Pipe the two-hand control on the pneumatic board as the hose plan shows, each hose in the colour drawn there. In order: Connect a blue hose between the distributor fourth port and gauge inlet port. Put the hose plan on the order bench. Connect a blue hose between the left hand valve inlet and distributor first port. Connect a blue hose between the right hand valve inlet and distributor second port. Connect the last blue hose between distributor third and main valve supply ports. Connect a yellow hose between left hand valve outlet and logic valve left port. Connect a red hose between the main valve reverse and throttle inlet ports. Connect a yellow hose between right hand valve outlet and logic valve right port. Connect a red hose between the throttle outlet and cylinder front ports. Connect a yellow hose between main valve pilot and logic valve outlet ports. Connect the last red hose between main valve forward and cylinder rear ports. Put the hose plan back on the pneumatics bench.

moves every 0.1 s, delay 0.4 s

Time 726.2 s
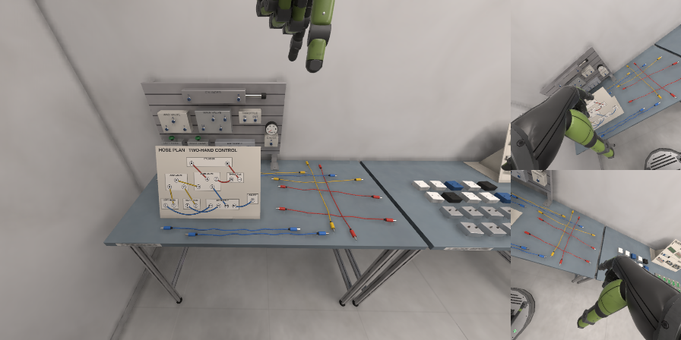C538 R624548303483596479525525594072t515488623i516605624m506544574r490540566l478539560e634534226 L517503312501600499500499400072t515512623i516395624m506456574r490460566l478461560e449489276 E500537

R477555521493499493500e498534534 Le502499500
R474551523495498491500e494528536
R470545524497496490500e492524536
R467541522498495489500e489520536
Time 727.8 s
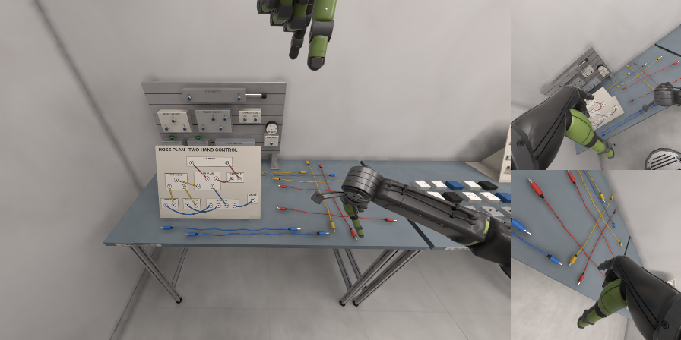C538 R583615334536589473517522596072t515488623i516605624m506544574r490540566l478539560e620570279 L517502311501600499500499400072t515512623i516395624m506456574r490460566l478461560e450489275 E500537

R485497504506495496500e490495511
R488497502504496497500
R492498501502497498500
R495498500501498499500
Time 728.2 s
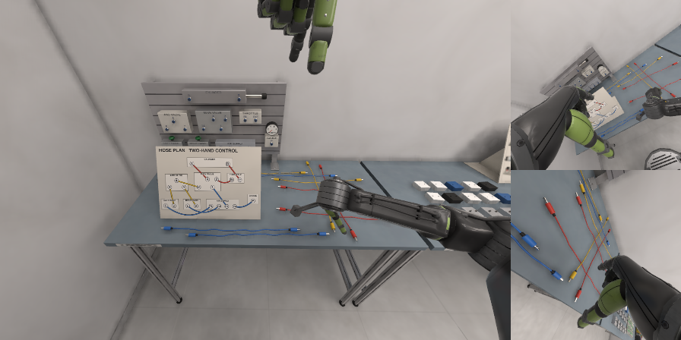C538 R571617340552585492505507600072t515488623i516605624m506544574r490540566l478539560e614569287 L518503311501600499500499400072t515512623i516395624m506456574r490460566l478461560e450489275 E500537

hold
R499499499
hold
hold
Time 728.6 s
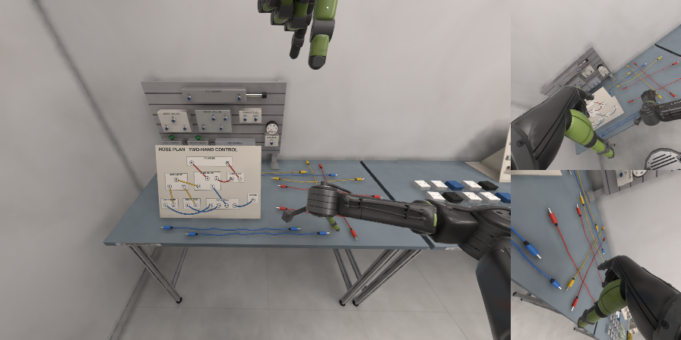C538 R567615342556583500499501600072t515488623i516605624m506544574r490540566l478539560e610567291 L518502311501600499500499400072t515512623i516395624m506456574r490460566l478461560e451489275 E500537

hold
hold
R499498498
R499497498
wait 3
R499500499t500503501i500497501 L494506500500500501500t500497501i500503501e493497499
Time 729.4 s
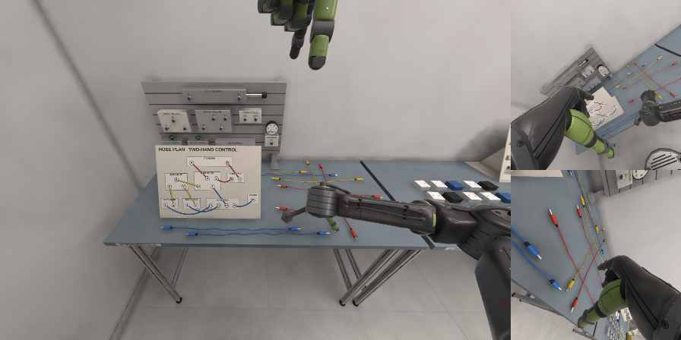C538 R566615342556583501498500600072t515488623i516605624m506544574r490540566l478539560e610567291 L518502311501600499500499400072t515512623i516395624m506456574r490460566l478461560e451489275 E500537

R499501499t500509502i500491502m500500498r500500498l501500498 L489514502500500502500t500491503i500509503m500500498r500499498l501500498e487497498
R498503499t500505502i500495502m500500499r500500499l501500500 L484522503500500504500t500494502i500505502m500500499r500499500l501500499
R498504499t500517503i500484503m500500497r500500497l500500498 L480527504500500505500t500482503i500517503m500500497r500499498l501500498
R499503499t500499500i500502500m500500501r500500501l500500501 L478532506500500506500t500497501i500502501m500500501r500500501l500500501
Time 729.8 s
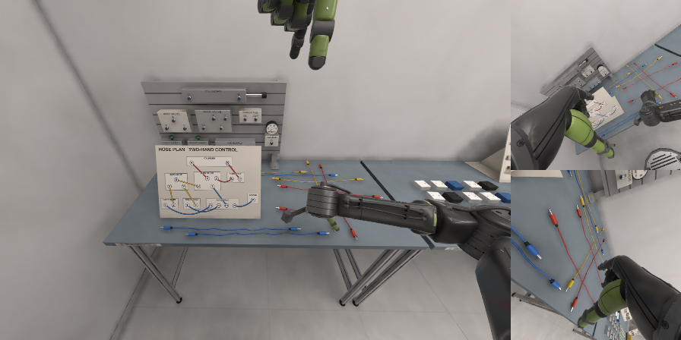C538 R566615342556583501498500600072t515488623i516605624m506544574r490540566l478539560e610567291 L518502311501600499500499400072t515512623i516395624m506456574r490460566l478461560e451489275 E500537

R500504499t500499499i500501499 L477534507500500506500t500491501i500508501m500500499r500500499l500500499e478508509
R500505499t500499500i500501500m500500501r500500501l500500501 L477535507500500506500t500506498i499491497m500500502r500500502l500500501
R499504498t500500499i500499499m500500501r500500501 L476535506500500506500t500504498
R499504498t500502500i500497500 L476535506500500506500t500504498
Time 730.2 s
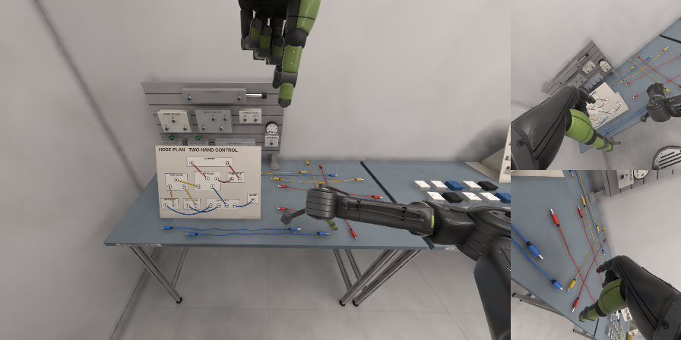C538 R566617342556583501498500600054t515499626i516593627m506544572r490540564l479539558e610568291 L511513313495600499500499400052t515500626i516409628m506456572r490459564l479461558e443490276 E500537

R499504499t500512501i500488501m500500498r500500498l501500498 L476535506500500506500t500499499i500500498
R499505500t500502499i500498499m500500501r501500500l501500500 L476535507500500506500t500496500i500501498
R499505499i500499499m500500501r500500501 L476536507500500506500i500498499e485511506
R499504499t500497499i500503499r500500501 L475536506500500507500t500483500i500508501m500500498r500500498l500500498
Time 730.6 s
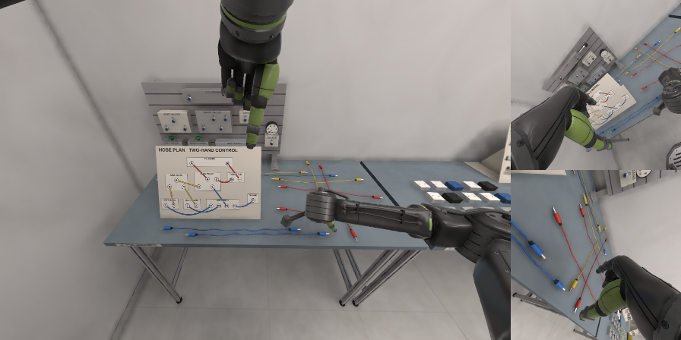C538 R566620342556583501498500600056t515498625i516595626m506544574r490540566l478539559e610569290 L501529317486599499500499400055t515502625i515408627m506456574r490460566l479461559e434494280 E500537

R500504499t500502500i500498500 L475536506500500507500t500496500i500503500m500500501r500501500l500501500
R500504499t500515500i500485500m500500497r500500498l500500499 L475536506500500506500t499497500i500507499m500500501r500501500
R500504499t500504500i500496500m500500499r499500500l500500501 L476535506500500506500t500497499i500499499m500500501r500500501l500500501
R499504499t500502499i500499499r500500501 L476535507500500506500t501482499i501512500m500500497r500499498l500499498
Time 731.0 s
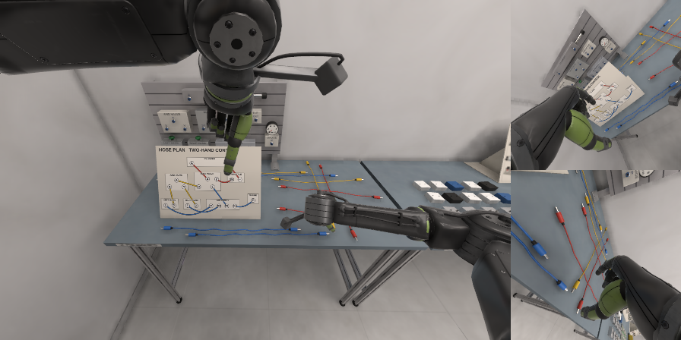C538 R566622342556583501498500600049t515502625i516590626m506543574r490540566l479539559e610571290 L492543320478598499500499400052t515499625i515408626m506456574r490460566l479461559e427499283 E500537

R499505499t500503499i500496499r500501500l501500500 L476536507500500506500t500497500i500503500m500500499r500499500l500499500
R500505499t500512499i500486499m500500498r500500497l500500498 L476536507500500506500t499500500i500501499m500500501e491513506
R500504499t499505500i499497500m500500501r500500499l500500499 L477535507501500506500t499502500i499502499m500500502
R500504498t500506500i500496500m500500501 L477535507501500506500t500491499i500511499m500500499r500500499l501500500
